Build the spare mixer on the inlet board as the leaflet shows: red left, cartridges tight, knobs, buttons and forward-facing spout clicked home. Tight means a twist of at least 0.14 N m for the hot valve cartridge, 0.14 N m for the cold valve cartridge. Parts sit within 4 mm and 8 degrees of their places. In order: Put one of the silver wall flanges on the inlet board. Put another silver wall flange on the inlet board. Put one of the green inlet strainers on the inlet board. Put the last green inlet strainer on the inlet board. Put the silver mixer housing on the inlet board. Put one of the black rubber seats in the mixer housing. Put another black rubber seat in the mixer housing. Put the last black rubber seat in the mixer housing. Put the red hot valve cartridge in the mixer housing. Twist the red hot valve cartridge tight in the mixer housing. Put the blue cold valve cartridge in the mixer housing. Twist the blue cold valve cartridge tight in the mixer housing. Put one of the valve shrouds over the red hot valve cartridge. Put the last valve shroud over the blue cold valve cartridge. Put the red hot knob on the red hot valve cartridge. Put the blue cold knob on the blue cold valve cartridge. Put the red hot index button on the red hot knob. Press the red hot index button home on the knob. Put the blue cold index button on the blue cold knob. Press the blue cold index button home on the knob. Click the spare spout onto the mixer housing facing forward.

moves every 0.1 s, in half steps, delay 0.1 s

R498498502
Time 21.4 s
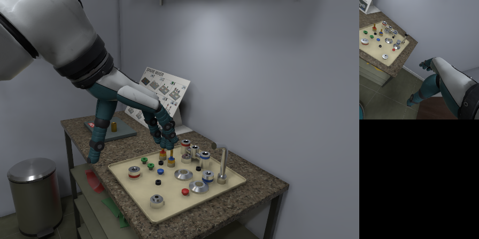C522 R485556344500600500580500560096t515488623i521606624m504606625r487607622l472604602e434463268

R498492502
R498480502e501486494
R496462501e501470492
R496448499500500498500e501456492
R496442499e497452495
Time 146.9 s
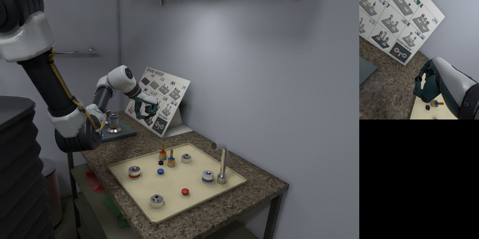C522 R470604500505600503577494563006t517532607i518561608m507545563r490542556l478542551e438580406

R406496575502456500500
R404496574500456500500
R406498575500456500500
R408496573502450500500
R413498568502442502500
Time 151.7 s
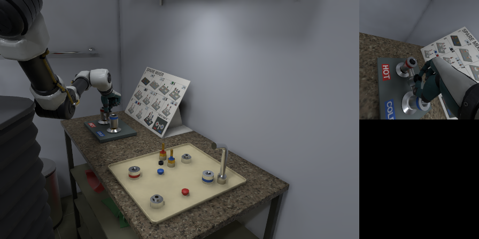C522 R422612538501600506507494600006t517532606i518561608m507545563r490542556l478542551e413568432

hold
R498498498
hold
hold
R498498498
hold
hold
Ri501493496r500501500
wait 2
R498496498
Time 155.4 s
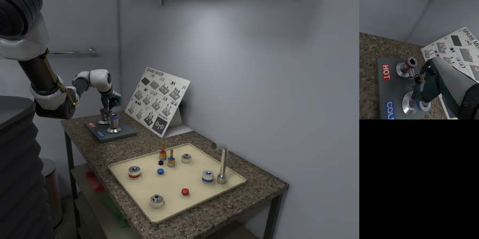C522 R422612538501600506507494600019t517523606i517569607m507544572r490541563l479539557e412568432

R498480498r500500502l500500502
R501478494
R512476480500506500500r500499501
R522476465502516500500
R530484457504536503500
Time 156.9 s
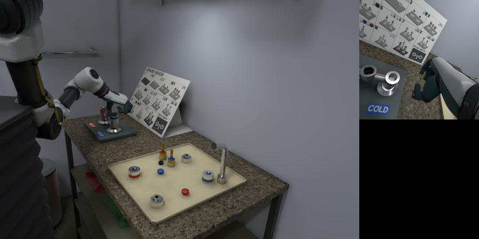C522 R443607511507599515593488534017t517525606i517569607m507543574r490540566l478539559e408577416

R532506455506574503500
R537516452506570503500
R537532450506566503500
R527550462506558503500
R512560480504550503500
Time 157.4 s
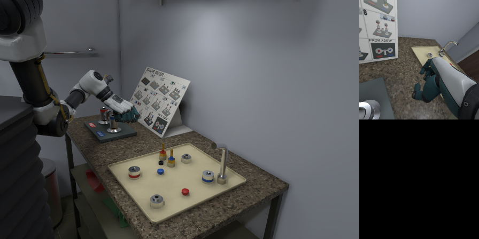C522 R454613497514598515594492466017t517525606i517569607m507543574r490540566l478539559e413576420

R503554492504538501500
R498536498502526500500
R498518498502514500500
hold
R498498498
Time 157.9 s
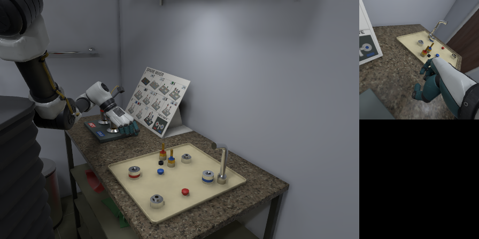C522 R455623496517598514582493444017t517525606i517569607m507543574r490540566l478539559e415573425

hold
B500500499
B500500490
B500500474
B500500456
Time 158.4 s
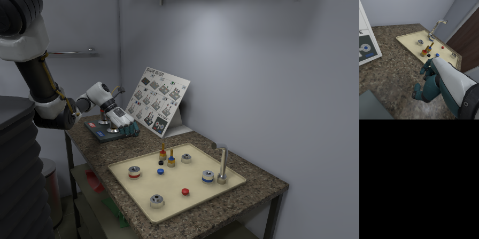C522 R457623495517598514581494442017t517524606i517569607m507543574r490540566l478539559e416573423

B500500443
B500500434
B500500432
B500500434
B500500442
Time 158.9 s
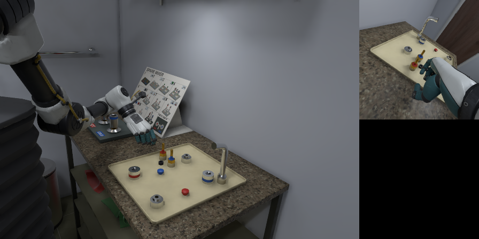C522 R478623477520598510569494428017t517524606i517569607m507543574r490540566l478539559e424573415

B500500455
B500500472
B500500488
hold
hold
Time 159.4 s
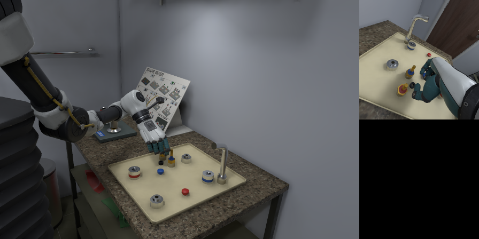C522 R491623461521598507558494419017t517524606i517570607m507543574r490540566l478539559e429573408

B500500500
hold
hold
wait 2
R496512501
R493530505
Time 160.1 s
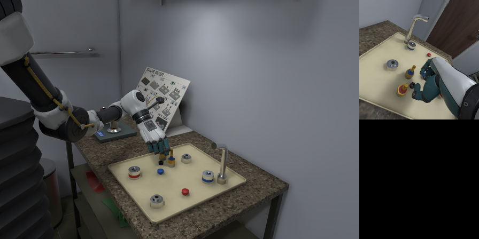C522 R491623461521598507558494419017t517524606i517569607m507543574r490540566l478539559e429573408

R491542505
R493544503
R498534500
R498522498
R498512498
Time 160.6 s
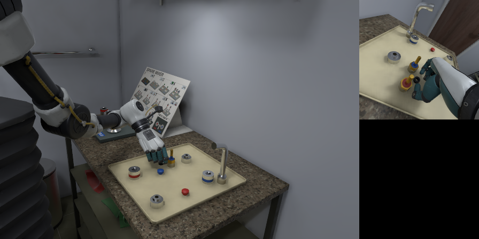C522 R490634462521598507558493419017t517524606i517569607m507543574r490540566l478539559e429572410

R498506500
R498500500
hold
Rt501505500i501495500
hold
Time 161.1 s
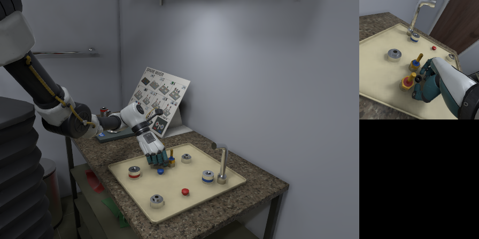C522 R490636462521598507558494419017t517525606i517569607m507543574r490540566l478539559e429571411

Ri501495500
Ri500495500
Rt500501500i500495500
Rt500502500i500495500
Rt500503500i500498500
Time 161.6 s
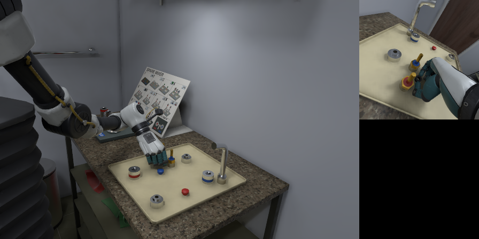C522 R490636462521598507558494419008t518530607i518561608m507543574r490540566l478539559e429571411

Rt500501499i500499499
Rt500502498i501497498m500500498r500500498l501500498
Rt500503498i501496498m500500497r500500497
Rt501504498i501495498m500500497r500500497l501501497
R498494500i501494498m500500497r500500497
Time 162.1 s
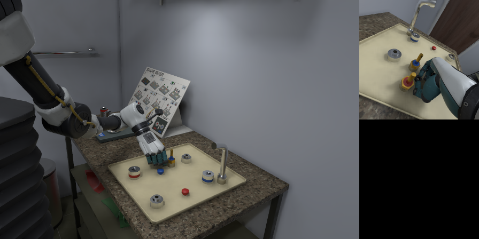C522 R490636462521598507558494419006t518531606i518561608m507543571r490540563l479539557e429571411

R498488500t500503499m500500497r500500497l500500498
R498476500500498500500t499501499i500496499m500500497r500500497l500500498
R498458500500484500500m500500497r500501498
R498438500500464500500m500501498l500501499
R496418499500448500500m500501500
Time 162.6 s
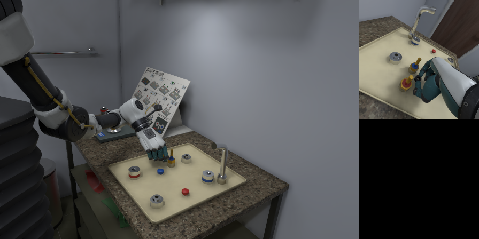C522 R490630463520598509564494423006t518531606i518560608m507543567r490541560l479540554e428573409

R495406503500436500500t500503499i501496498m500501500
R490412521500428500500i501495497m500500499r499501499l500500499
R485432538500424498500t500504498m500500498r499501498l500501498
R483454552500422498500i501494497m500500497
R482472556500422498500t500505497m500501498r500501498l500501498
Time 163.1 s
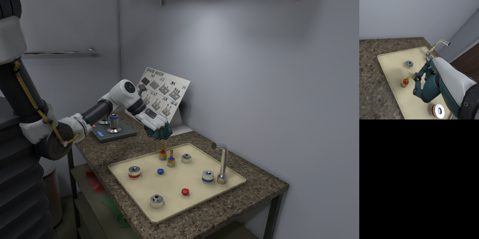C522 R488610468511598519596494474006t518531607i518560608m507544565r490542558l478541553e422580397

R479484561500420500500m500501498
R476490567500422500500
R474492577500420500500r500501499
R474496579502422500500
R475498571502430500500
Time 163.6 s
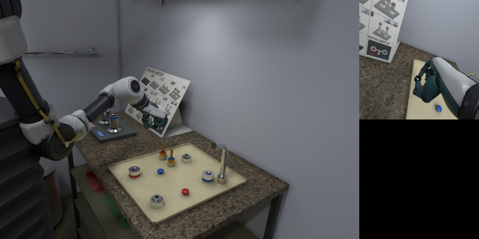C522 R482607486496598521590494543006t518532607i518560608m507545563r490543556l478542551e423580396

R479498561502440500500
R484496546500454500500
R488496532500468500500
R491496517502482500500t500503498
Rt501501499i501496498
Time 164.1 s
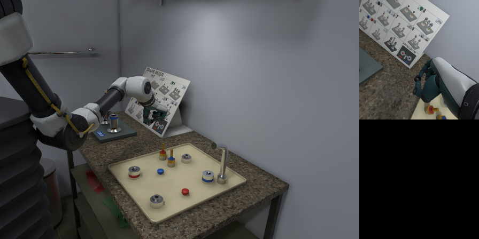C522 R478608499488598517564494577006t518532607i518560608m507545563r490543556l478542551e430576402

Rt500501499m500499502r500499502l501499502
Rm500499503r500499503
R498498500m500499504r500499503l501499502
Rl500499502 B500500508
B500500523
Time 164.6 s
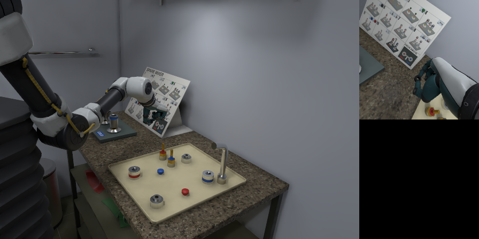C522 R477608499488598518563494578006t518531607i518560608m507544566r490542559l479541553e430576402

B500500540
B500500554
B500500564
B500500568
B500500566
